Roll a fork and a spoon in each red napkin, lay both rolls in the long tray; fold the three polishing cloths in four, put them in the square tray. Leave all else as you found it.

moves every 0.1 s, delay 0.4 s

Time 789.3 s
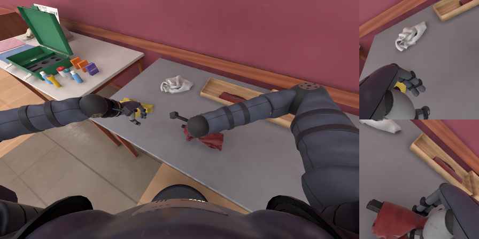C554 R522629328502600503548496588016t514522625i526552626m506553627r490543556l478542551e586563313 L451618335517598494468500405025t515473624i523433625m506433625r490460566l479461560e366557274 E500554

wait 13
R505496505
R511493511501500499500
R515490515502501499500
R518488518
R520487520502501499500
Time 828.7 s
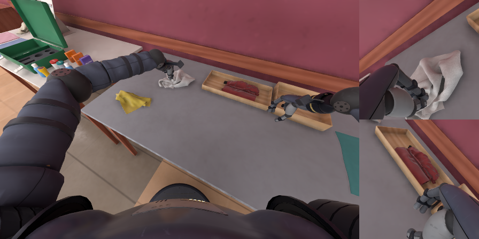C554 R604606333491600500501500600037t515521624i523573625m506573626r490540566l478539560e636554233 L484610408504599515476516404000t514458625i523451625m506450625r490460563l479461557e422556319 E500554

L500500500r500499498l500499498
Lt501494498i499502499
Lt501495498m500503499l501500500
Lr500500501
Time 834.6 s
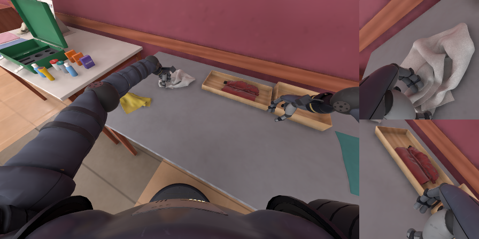C554 R603606334491600500501500600037t515521624i523573625m506573626r490540566l478539560e636554234 L475628417501600503471503404042t515482625i524423625m506425625r490460566l479461559e438567320 E500554

Lt500495500i500505500m500505500
Lt500495500m500505500
Lt500494500i500505500m500505500
Lt499494500i500505500m500506500
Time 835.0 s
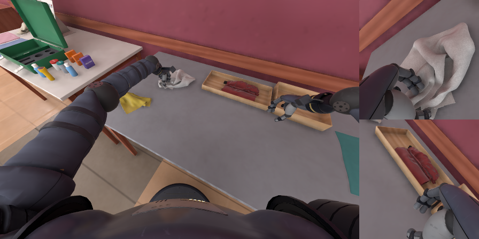C554 R603607334491600500501500600037t515521624i523573625m506573626r490540566l478539560e636554234 L475627417501600503471503404033t515477625i524426625m506431625r490460566l479461559e437567320 E500554

Lt499494499i500505500m500506499
Lt499493499i500505500m500506499
R501500500 L500505499i500505500m500506500
Lt500495500i500506500m500506500
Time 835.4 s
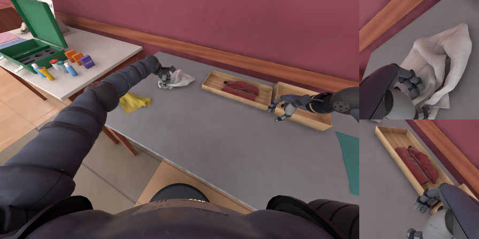C554 R603606334491600500501500600037t515521624i523573625m506573626r490540566l478539560e636554234 L475627417501600503471503404024t516472625i524429625m506435626r490460566l479461559e437567320 E500554

Lt500495500i500506500m500506500
R499500501 Lt500493500i499507500m500503499
Lt500497499i499507500
Lt500492498i499505499m499505498
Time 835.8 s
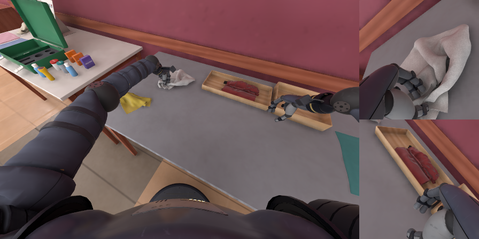C554 R604606333491600500501500600037t515521624i523573625m506573626r490540566l478539560e636554234 L475627417501600503471503404015t515467625i524434626m507440626r490460566l479461559e438567320 E500554

Lt501484495i499509497m499510497r500500498l500499499
L499504498t502478493i498511496m499512496r500500497l500500497
L499500498500500501500t502479492i498510496m499511495r500500497l501500497
L500495498501500500500r500500497l501499497
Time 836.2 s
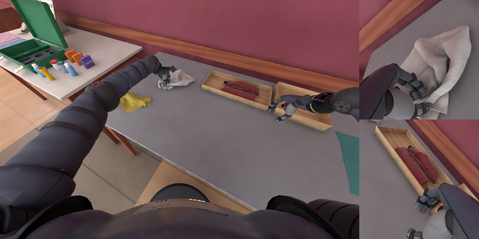C554 R604606333491600501501500600037t515521624i523573625m506573626r490540566l478539560e636554234 L476627418501600503471503404013t515467626i524437627m507442626r490460566l479461559e438567320 E500554

L500490498502500499500r500500497l501499498e485490501
R500500500 L499487497r500500497l500500498e485488500
L499485496502500499500r500500497l500500498
L501485496503501499500l500500498
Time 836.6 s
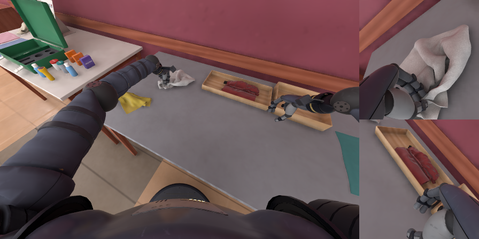C554 R604606333491600500501500600037t515521624i523573625m506573626r490540566l478539560e636554234 L476626417501600504471504404000t516461624i523444624m506447625r490460563l479461556e437566320 E500554

L500486496r500499498l500499498
L500487495502501499500r500499498
L501487494503501499500l500499499
L500487493503501499500r500499499l500499499
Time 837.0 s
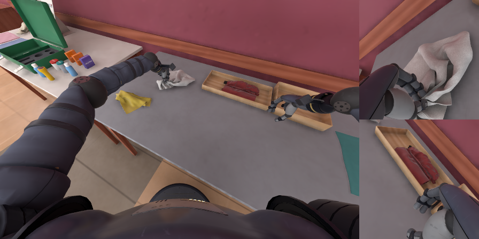C554 R604606333491600500501500600037t515521624i523573625m506573626r490540566l478539560e636554234 L475621415502600507471507404000t516460624i522444624m505447625r490460559l479460554e430562320 E500554

L500488493503501499500
L500488494502501499500r499499499
L500487494502501499500r499499499
L500489495502501499500t501484494r500499499
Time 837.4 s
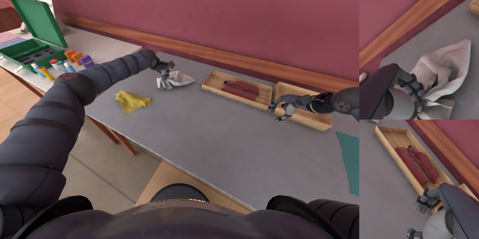C554 R604606333491600500501500600037t515521624i523573625m506573626r490540566l478539560e636554233 L476615413503599511470511405000t516460624i522444624m505447625r490459557l478459552e423559319 E500554

L501493496r500499499
L501497498501500500500
L500499500501500500500
hold
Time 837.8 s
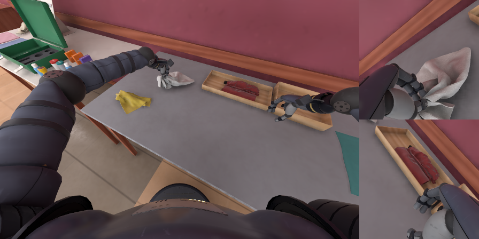C554 R604607333491600500501500600037t515521624i523573625m506573626r490540566l478539560e636554233 L476609411505599515469516406000t516460624i522444624m505447625r490458556l478458551e417556318 E500554

hold
hold
hold
hold
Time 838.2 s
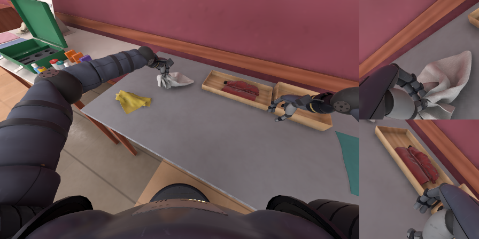C554 R604607333491600500501500600037t515521624i523573625m506573626r490540566l478539560e636554233 L476608410505599516468517407000t516460624i522444624m505447625r490457556l478458551e416556317 E500554

hold
hold
hold
hold
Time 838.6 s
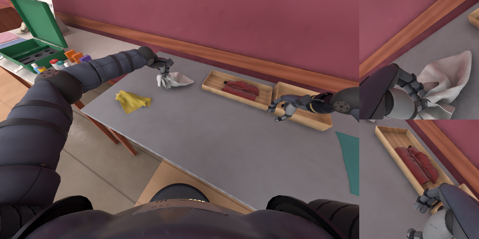C554 R604606333491600500501500600037t515521624i523573625m506573626r490540566l478539560e636554233 L476608410505599516468517407000t516460624i522444624m505447625r490457556l478458551e416556317 E500554

hold
L502491497501502499500
L505482494503503499500e493490499
L508474492504505499500e491486497
L509470490504506498500e489488496
L510467490504506497500e490486496
L510469490504506498500e491489496
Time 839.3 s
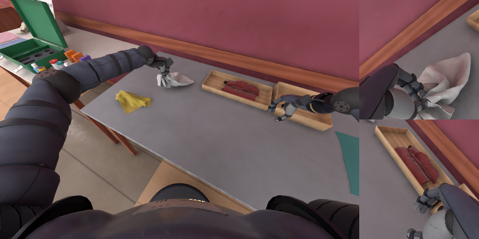C554 R604606333491600500501500600037t515521624i523573625m506573626r490540566l478539560e636554233 L477605409506598517467518407000t516459624i523444624m505447625r490457556l478458551e415555317 E500554

Re500502500 L510468490504506498500e491491496
L511469488504507498500e493488496
L512472484505507497500
L513474480505508496500
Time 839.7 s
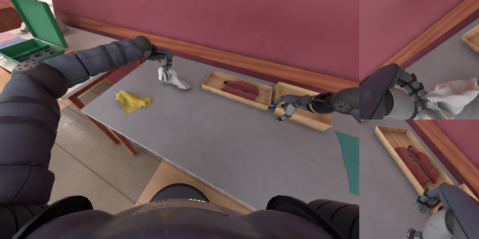C554 R604607333491600500501500600037t515521624i523573625m506573626r490540566l478539560e636554234 L481592405511597523460525412000t516459624i523444624m505447625r490457556l478458551e411549316 E500554

L513477477504508496500
L514478476504508497500
L514479477504508497500
L514478477504508496500
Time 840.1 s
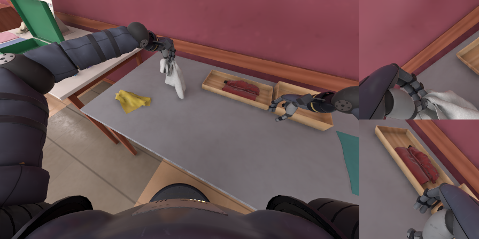C554 R604606333491600500501500600037t515521624i523573625m506573626r490540566l478539560e635554233 L487578399517594529452533419000t516459624i523444624m505447625r490457556l478458551e406544313 E500554

L514479477504508496500
L514478477504508496500e494493496
L514478477504509496500
L514479477504509496500
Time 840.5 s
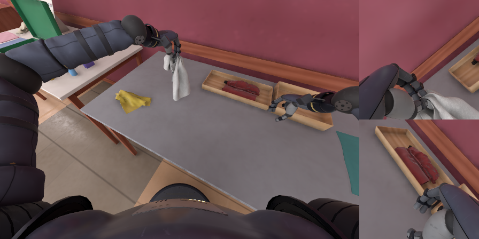C554 R604606333491600500501500600037t515521624i523573625m506573626r490540566l478539560e636554233 L493568389526591532444541428000t516459624i523444624m505447625r490457556l478458551e402542311 E500554

L514482475504508497500
L515484473503507497500
L516488472502506497500
L516491471501506498500
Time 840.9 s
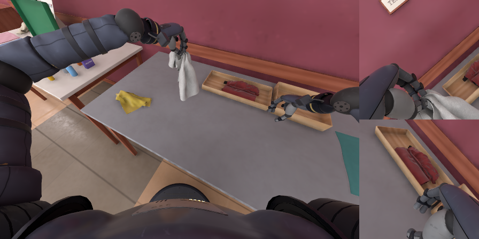C554 R604607333491600500501500600037t515521624i523573625m506573626r490540566l478539560e636554233 L500559379535587534438549439000t516459624i523443624m505447625r490457556l478458551e399540309 E500554

L515493470501506498500e500496499
L516493470501506498500e500495499
L516493470501506498500
L515493471501506498500
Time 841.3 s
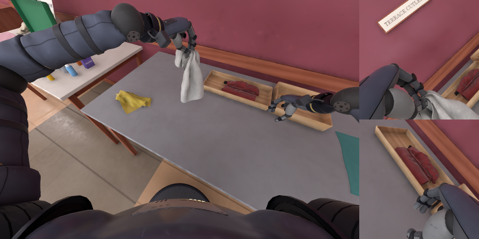C554 R604606333491600500501500600037t515521624i523573625m506573626r490540566l478539560e636554233 L507553367542584534435554447000t516459624i523443624m505447625r490457556l478458551e397540308 E500554

L511495478501505499500
L508496486501503499500
L504498493
L501500498
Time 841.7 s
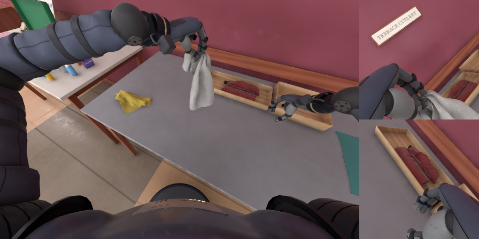C554 R604606333491600500501500600037t515521624i523573625m506573626r490540566l478539560e636554233 L514549353548582531432557454000t517459624i523443624m505447625r490457556l478458551e398538308 E500554

hold
hold
hold
hold
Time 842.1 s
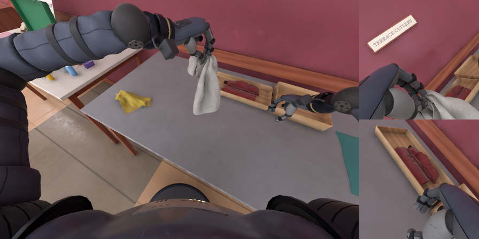C554 R604606333491600500501500600037t515521624i523573625m506573626r490540566l478539560e636554233 L517548348550581531431559458000t517459624i523443624m505447625r490457556l478458551e398538308 E500554

hold
hold
hold
hold
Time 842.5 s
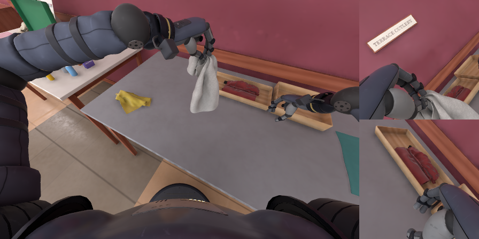C554 R604606333491600500501500600037t515521624i523573625m506573626r490540566l478539560e636554233 L517548348550581530431558458000t517459624i523443624m505447625r490457556l478458551e398538308 E500554

hold
hold
hold
hold
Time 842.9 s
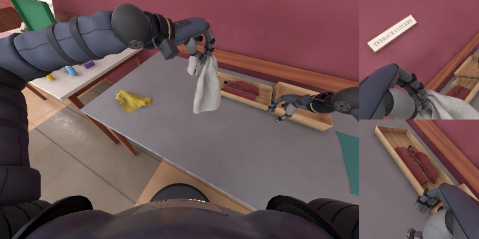C554 R604606333491600500501500600037t515521624i523573625m506573626r490540566l478539560e636554233 L517548348550581530431558458000t517459624i523443624m505447625r490457556l478458551e398538308 E500554

hold
hold
hold
hold
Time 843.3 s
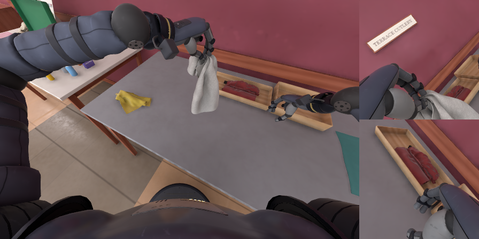C554 R604606333491600500501500600037t515521624i523573625m506573626r490540566l478539560e636554233 L517548348550581530431558458000t517459624i523443624m505447625r490457556l478458551e398538308 E500554

hold
hold
hold
hold
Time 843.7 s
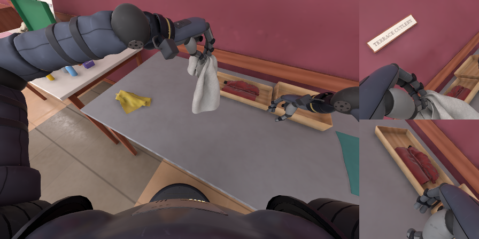C554 R604606333491600500501500600037t515521624i523573625m506573626r490540566l478539560e636554233 L517548348550581530431558458000t517459624i523443624m505447625r490457556l478458551e398538308 E500554

hold
hold
hold
hold
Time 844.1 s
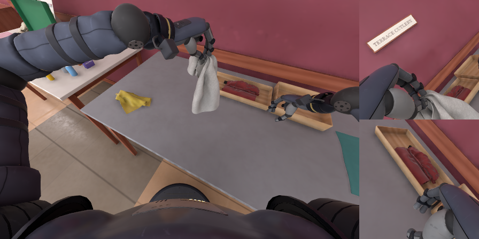C554 R604606333491600500501500600037t515521624i523573625m506573626r490540566l478539560e636554233 L517548348550581530431558458000t517459624i523443624m505447625r490457556l478458551e398538308 E500554

hold
hold
hold
hold
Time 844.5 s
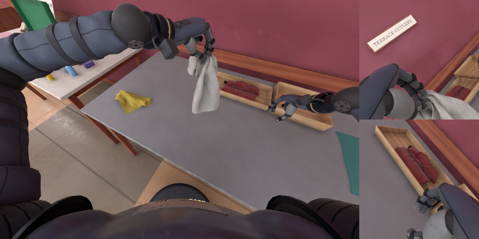C554 R604606333491600500501500600037t515521624i523573625m506573626r490540566l478539560e636554233 L517548348550581530431558458000t517459624i523443624m505447625r490457556l478458551e398538308 E500554

hold
hold
hold
hold
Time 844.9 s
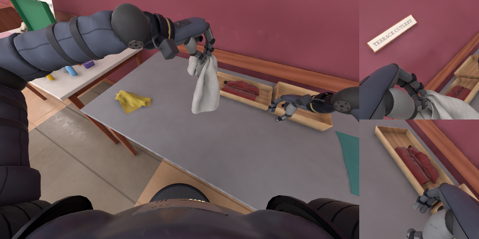C554 R604606333491600500501500600037t515521624i523573625m506573626r490540566l478539560e636554233 L517548348550581530431558458000t517459624i523443624m505447625r490457556l478458551e398538308 E500554

hold
hold
hold
hold
hold
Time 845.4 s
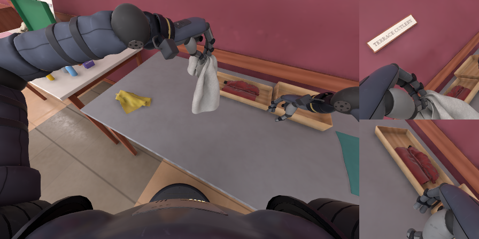C554 R604606333491600500501500600037t515521624i523573625m506573626r490540566l478539560e636554233 L517548348550581530431558458000t517459624i523443624m505447625r490457556l478458551e398538308 E500554

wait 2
R498498500502496501500
R495496500504491502500
R493495499506488502500
R492495499508486502500
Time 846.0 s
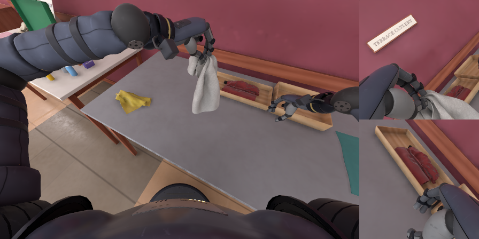C554 R604606333491600500501500600037t515521624i523573625m506573626r490540566l478539560e636554233 L517548348550581530431558458000t517459624i523443624m505447625r490457556l478458551e398538308 E500554

R492494500509485503500
R492494500508485504500
R492494500508485503500
R492494500509485503500
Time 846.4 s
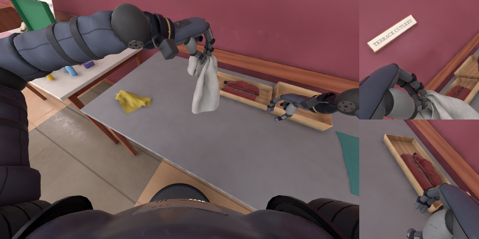C554 R602605333489599505490494599037t515521624i523573625m506573626r490540566l478539560e635555231 L517548348550581530431558458000t517459624i523443624m505447625r490457556l478458551e398538308 E500554

R492494500509485503500
R491494500508484503500
R491494500508484503500
R492494501508485503500
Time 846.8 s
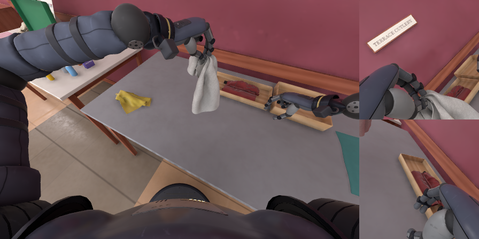C554 R598602334483597514468481593037t515521624i523573625m506573626r490540566l478539560e635556228 L517548348550581530431558458000t517459624i523443624m505447625r490457556l478458551e398538308 E500554

R492494501509485503500
R492495500509484503500
R492494500508484503500
R492494501508485503500
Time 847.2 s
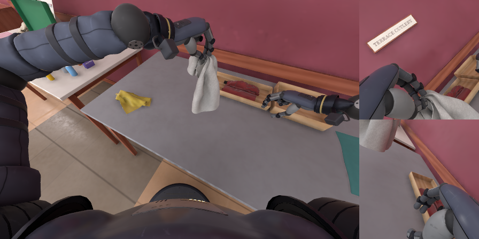C554 R594599334474594521448468579037t515521624i523573625m506573626r490540566l478539560e635556229 L517548348550581530431558458000t517459624i523443624m505447625r490457556l478458551e398538308 E500554

R494496501506489502500
R496498500504493501500
R498498500502496501500
hold
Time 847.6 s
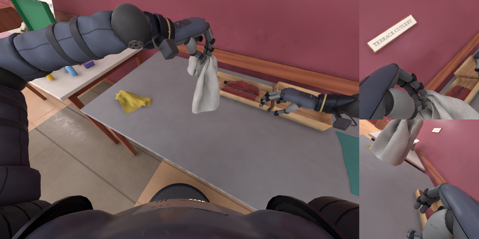C554 R590597335464590526433456560037t515521624i523573625m506573626r490540566l478539560e635556233 L517548348550581531431558458000t517459624i523443624m505447625r490457556l478458551e398538308 E500554

R500500500500500500500
hold
hold
hold
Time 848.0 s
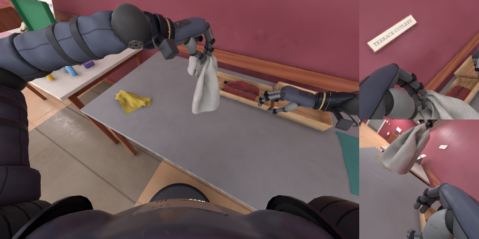C554 R588595335458587527428450548037t515521624i523573625m506573626r490540566l478539560e636555236 L517548348550581530431558458000t517459624i523443624m505447625r490457556l478458551e398538308 E500554

hold
R500501499
hold
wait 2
L505502494500502500500
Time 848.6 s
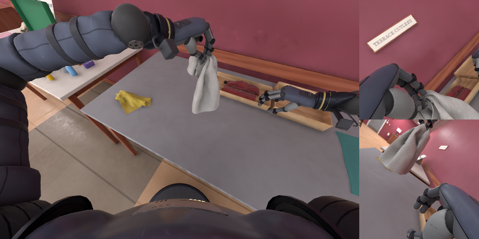C554 R588595335458587527428450548037t515521624i523573625m506573626r490540566l478539560e636555236 L517548348550581530431558458000t517459624i523443624m505447625r490457556l478458551e398538308 E500554

L511504487499503501500
L516506481499504502500
L519507477499505502500
L520508475499506502500
L520508476499506502500e515497507
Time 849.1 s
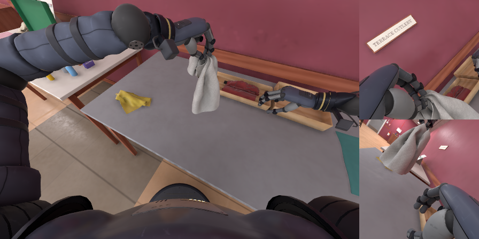C554 R588595335458587527428450548037t515521624i523573625m506573626r490540566l478539560e636555236 L518548347550581530430558458000t517459624i523443624m505447625r490457556l478458551e399538309 E500554

L520508476499506502500e516497507
L520508476499506502500e516498507
L520508476499505502500
L520507476499505502500
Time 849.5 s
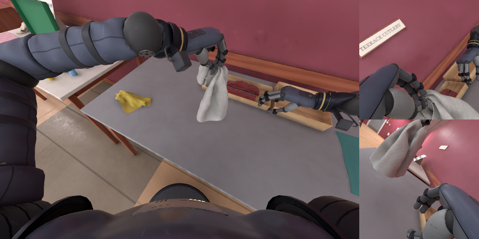C554 R588596335458587527428450548037t515521624i523573625m506573626r490540566l478539560e636555236 L526551337550583525426556463000t517459624i523443624m505447625r490457556l478458551e404538312 E500554

L520507476499506501500
L519508476499506501500
L518511476499505502500
L517515477499504503500
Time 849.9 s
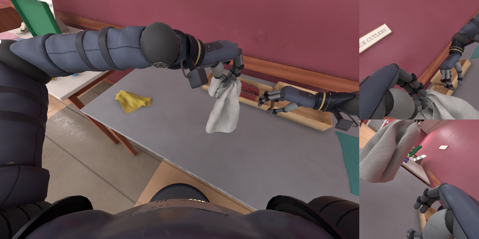C554 R588596335458587527428450548037t515521624i523573625m506573626r490540566l478539560e636555236 L535555326549585519421552469000t517459624i523443624m505448625r490457556l478458551e412537315 E500554

L515519479499503503500
L514521480500502502500
L513522480500502502500e520508504
L512521481499503503500e519506503
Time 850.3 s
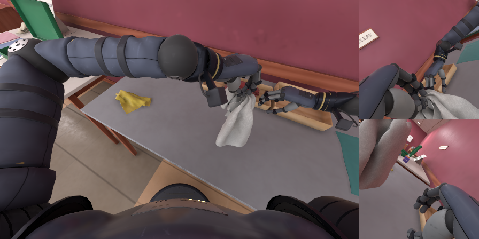C554 R588596335459587527428450548037t515521624i523573625m506573626r490540566l478539560e636555236 L544559315548587514417550475000t517459624i523443624m505448625r490457556l478458551e421538318 E500554

L509516485
L506511491500501501500
L503505496
L500501499
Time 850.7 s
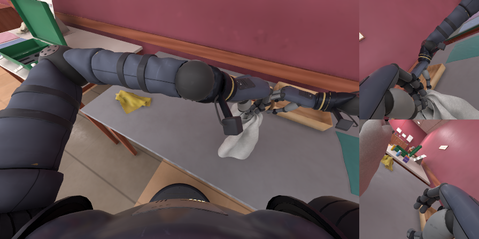C554 R588596335458587527428450548037t515521624i523573625m506573626r490540566l478539560e636555236 L550569306545589511414546478000t517459624i523443624m505448625r490457556l478458551e431542320 E500554

hold
hold
L500500500
L498505504499499501500
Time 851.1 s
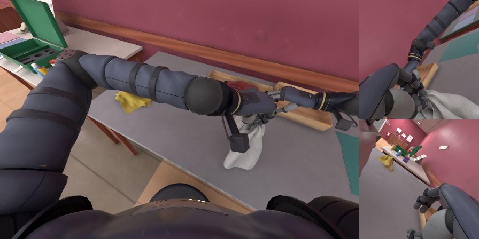C554 R588596335458587527428450548037t515521624i523573625m506573626r490540566l478539560e636555236 L553574301543590510413544479000t517459624i523443624m505448625r490457556l478458551e435545321 E500554

L495511508
L492516512500498501500
L491519515500497501500
L490519517500497501500
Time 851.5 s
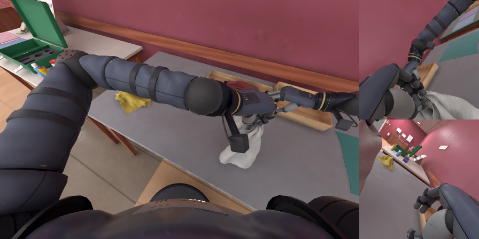C554 R588596335458587527428450548037t515521624i523573625m506573626r490540566l478539560e636555236 L553574301543590510413544479000t517459624i523443624m505448625r490457556l478458551e435545321 E500554

L490518518500497501500
L490516519500497502500
L489515519500497502500e489504498
L489515520499496501500e487503498
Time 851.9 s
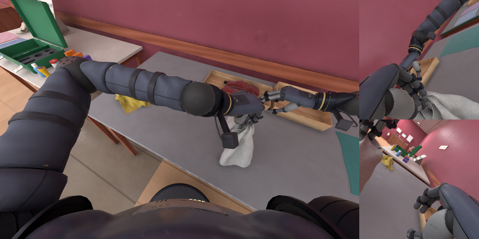C554 R588596335458587527428450548037t515521624i523573625m506573626r490540566l478539560e636555236 L550581306541591511413542476000t517459624i523443624m505448625r490457556l478458551e432550321 E500554

L489514520499496501500
L489514520500497501500
L489515520500497501500
L489515520500496501500
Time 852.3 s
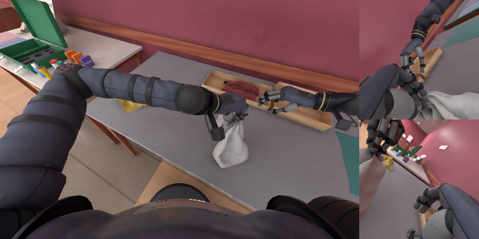C554 R588596335458587527428450548037t515521624i523573625m506573626r490540566l478539560e636555236 L545588315538592512413540472000t517459624i523443624m505448625r490457556l478458551e427553320 E500554

L489514520499496501500
L489514521499496502500
L490513521500496502500
L489512521500496501500
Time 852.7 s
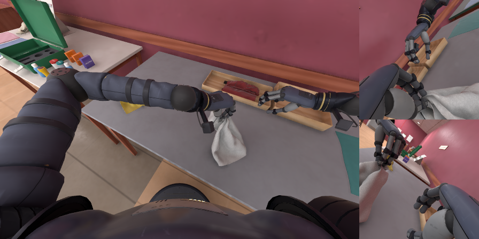C554 R588596335458587527428450548037t515521624i523573625m506573626r490540566l478539560e636555236 L541595324537592513414539467000t517459624i523443624m505448625r490457556l478458551e422556319 E500554

L489512522499496501500
L489512522499496502500
L489511522499496502500e496499499
L489511521500496501500e496498499
